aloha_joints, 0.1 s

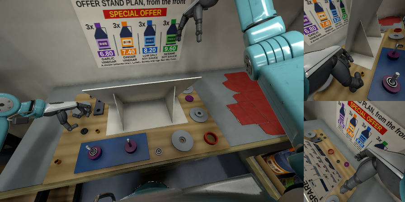R joints 94 23 -32 56 63 -111 9, 579 -232 361, -33 15 -93, 90 34 -26, 96, tips 15 -12 123, 21 106 124, 4 106 125. L joints 23 41 -4 109 82 -88 -4, 415 234 113, -29 -37 -88, -78 63 0, 26, tips 16 -19 106, 16 -75 108, 6 -44 74. Torso joints 353. Base. Camera 130 -13 526, 65 -11 -75, -16 -99 0
[0.403, 0.717, -0.076, 1.895, 1.432, -1.530, -0.061, 0.27, 0.016, -0.019, 0.106, 0.016, -0.075, 0.108, 0.006, -0.044, 0.074, 1.642, 0.403, -0.567, 0.970, 1.098, -1.933, 0.159, 1.00, 0.015, -0.012, 0.123, 0.021, 0.106, 0.124, 0.004, 0.106, 0.125, 0.353, 0.000, 0.000, 0.000]

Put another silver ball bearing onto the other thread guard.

[0.446, 0.681, -0.075, 1.819, 1.317, -1.477, 0.009, 0.27, 0.016, -0.019, 0.106, 0.016, -0.075, 0.108, 0.006, -0.044, 0.074, 1.641, 0.403, -0.567, 0.969, 1.098, -1.933, 0.158, 1.00, 0.015, -0.012, 0.123, 0.021, 0.106, 0.124, 0.004, 0.106, 0.125, 0.353, 0.000, 0.000, 0.000]
